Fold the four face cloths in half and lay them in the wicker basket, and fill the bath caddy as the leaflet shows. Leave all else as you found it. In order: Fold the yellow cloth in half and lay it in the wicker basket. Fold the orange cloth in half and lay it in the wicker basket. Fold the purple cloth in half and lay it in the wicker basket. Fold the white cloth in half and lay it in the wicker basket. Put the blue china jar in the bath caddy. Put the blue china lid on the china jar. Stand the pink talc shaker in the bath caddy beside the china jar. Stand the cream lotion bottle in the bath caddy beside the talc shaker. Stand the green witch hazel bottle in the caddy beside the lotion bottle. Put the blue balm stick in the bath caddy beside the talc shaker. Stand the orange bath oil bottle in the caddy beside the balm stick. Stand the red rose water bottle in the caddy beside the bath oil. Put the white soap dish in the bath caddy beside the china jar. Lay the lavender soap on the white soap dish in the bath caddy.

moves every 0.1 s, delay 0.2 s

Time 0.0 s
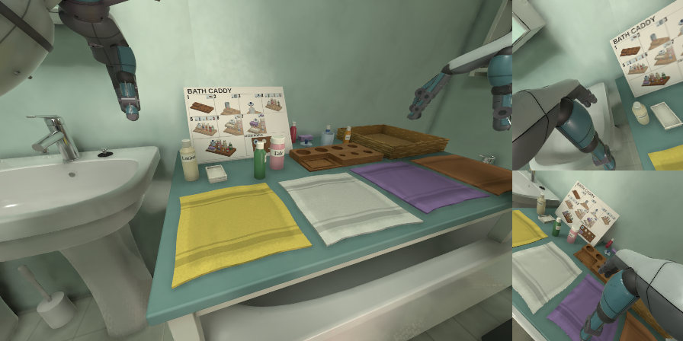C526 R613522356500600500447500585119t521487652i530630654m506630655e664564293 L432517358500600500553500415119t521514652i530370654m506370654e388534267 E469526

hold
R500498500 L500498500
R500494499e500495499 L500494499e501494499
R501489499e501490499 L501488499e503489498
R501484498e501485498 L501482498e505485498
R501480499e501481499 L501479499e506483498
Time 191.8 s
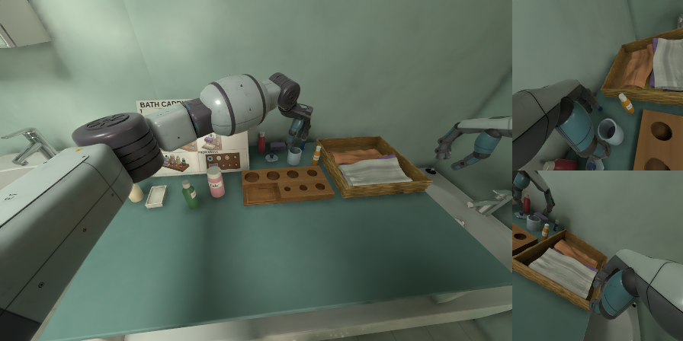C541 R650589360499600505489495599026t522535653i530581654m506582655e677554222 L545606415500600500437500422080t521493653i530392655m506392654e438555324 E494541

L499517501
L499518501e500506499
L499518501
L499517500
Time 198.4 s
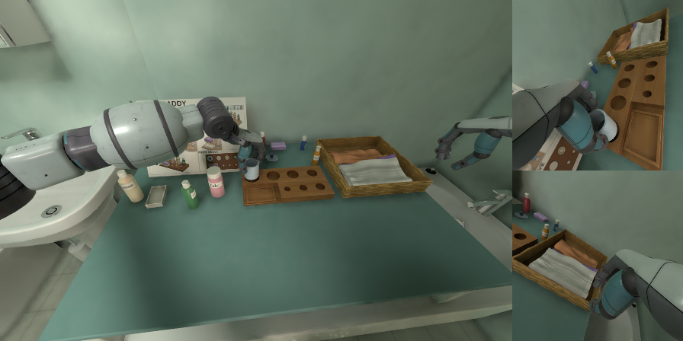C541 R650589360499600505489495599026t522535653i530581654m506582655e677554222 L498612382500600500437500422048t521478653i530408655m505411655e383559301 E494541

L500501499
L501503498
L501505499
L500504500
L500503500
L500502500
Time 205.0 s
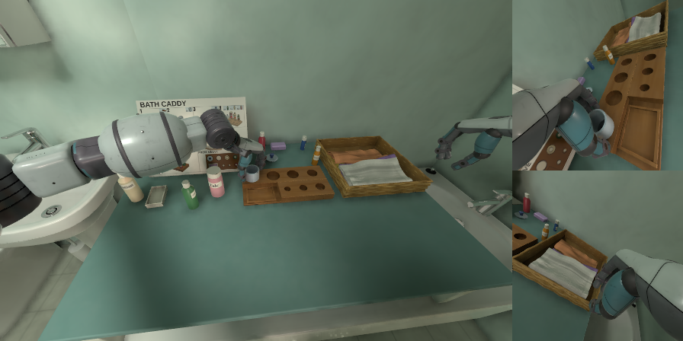C541 R650588360499600505489495599026t522535653i530581654m506582655e677554222 L498620381500600500437500422073t522489653i530396655m506396655e383563301 E494541

L500486500
L501486500
L501486500
L500486500
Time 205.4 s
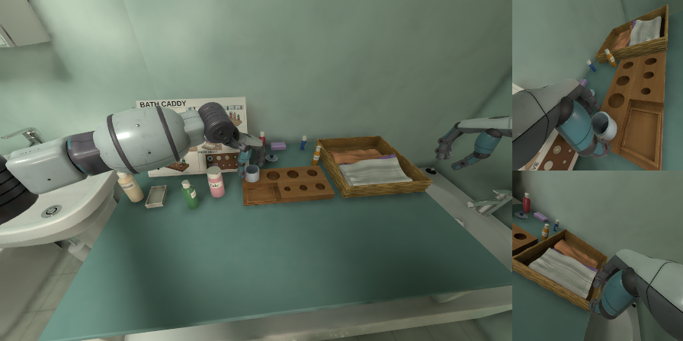C541 R650588360499600505489495599026t522535653i530581654m506582655e677554222 L498616381500600500437500422073t522489653i530396655m506396655e383561301 E494541

L499486501e499490501
L499489500
L500494500
hold
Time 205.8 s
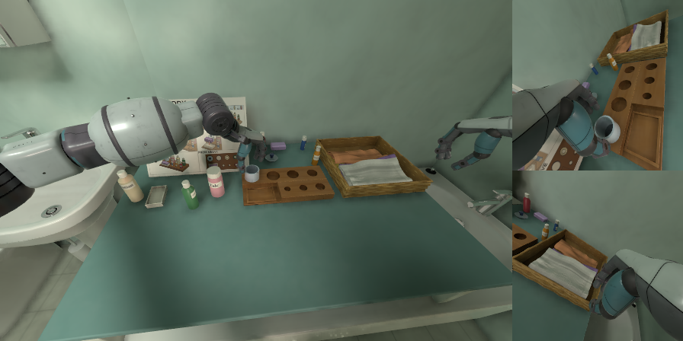C541 R650588360499600505489495599026t522535653i530581654m506582655e677554222 L498609381500600500437500422073t522489653i530396655m506396655e383558301 E494541

hold
hold
L505500507t500496500i500503500m500504500
L511500515t500492500i500506500m500507500
L516500524t500489500i500509500m500510500
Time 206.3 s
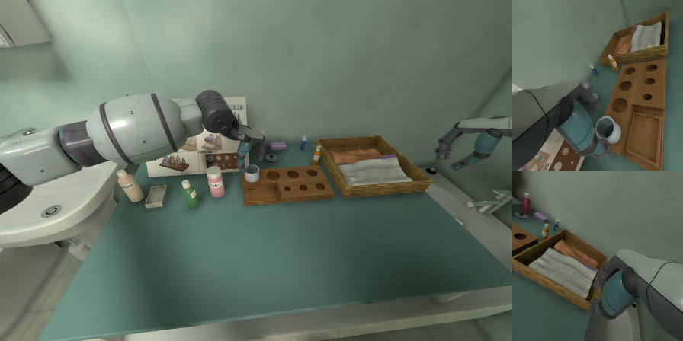C541 R650588360499600505489495599026t522535653i530581654m506582655e677554222 L498608381500600500437500422073t522489653i530396655m506396655e383557302 E494541

L518501531t500488500i500511500m500511500
L520502533t500490500i500511500m500505500e529498517
L520502532t500498500i500506500m500505500
L519501529t500498500i500504500m500504500
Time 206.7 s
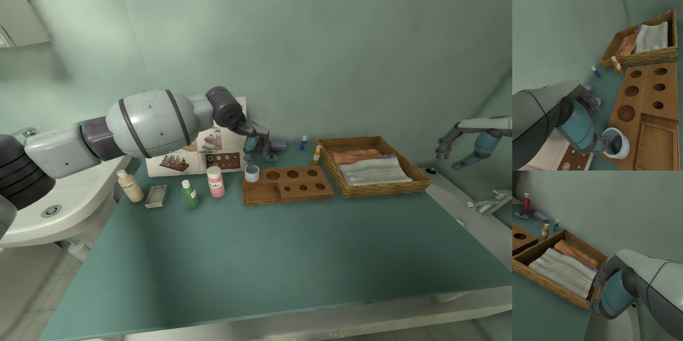C541 R650588360499600505489495599026t522535653i530581654m506582655e677554222 L504608391500600499437500423053t522479653i530405655m506405655e391557307 E494541

L516501526t500501500m500501500
L514500523t500494499i500505499m500502499
L512500521t500499500i500500499m500501500
L511502520t500497500i500502500m500502500
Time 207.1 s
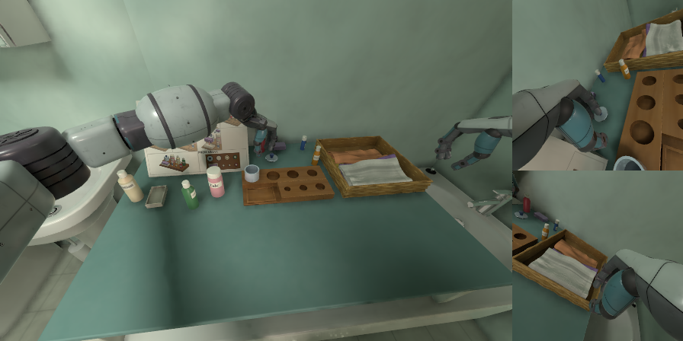C541 R650589360499600505489495599026t522535653i530581654m506582655e677554222 L511609403500600499437499423043t522475653i530412655m506411655e404557314 E494541

L510505520t499501500i500498500m500501500
L509511518e519502506
L509516516i500498500
L508518513
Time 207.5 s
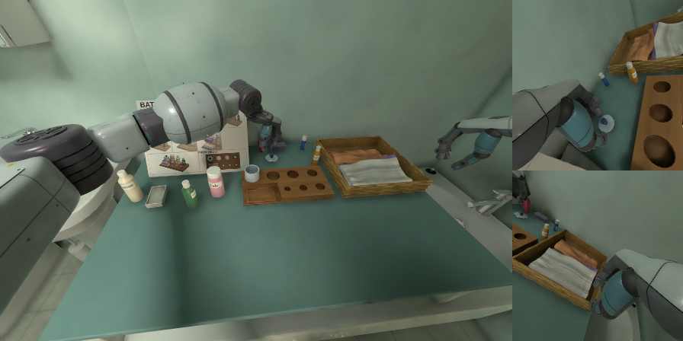C541 R650588360499600505489495599026t522535653i530581654m506582655e677554222 L516610412500600499437499423039t522472653i530414654m506412655e413558317 E494541

L507519510
L504517506
L501514503
L499512501
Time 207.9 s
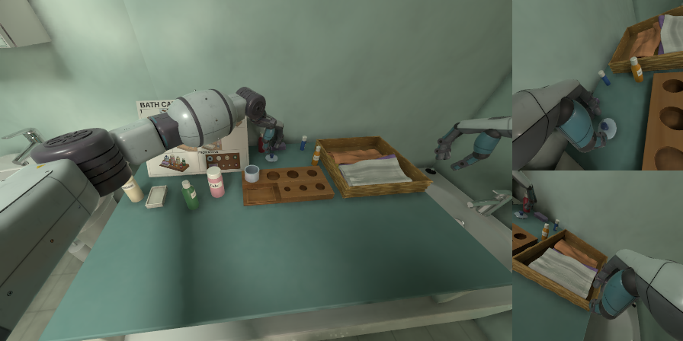C541 R650589360499600505489495599026t522535653i530581654m506582655e677554222 L520618418500600499437499422040t521473653i530412654m506412654e421561319 E494541

L499511501
L500511500
L500510500
L501508499
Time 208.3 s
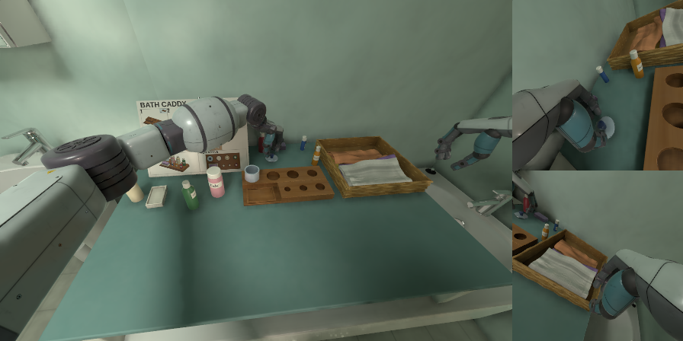C541 R650589360499600505489495599026t522535653i530581654m506582655e677554222 L520623419500600500437500422040t521473653i530412654m506412654e422564319 E494541

L500506500
hold
hold
hold
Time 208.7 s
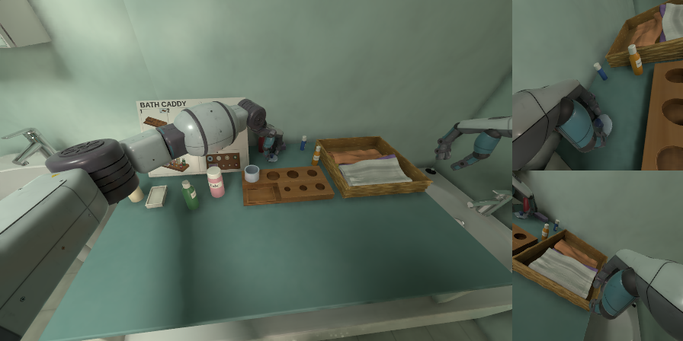C541 R650589360499600505489495599026t522535653i530581654m506582655e677554222 L520627419500600500437500422040t521473653i530412654m506412654e422566319 E494541

hold
L500500500t500499500i500501500m500501500
L500501500t500496500i500504500m500504500
Le500497501
Lt500496500i500504500m500504500
Lt500497500i500504500m500505500
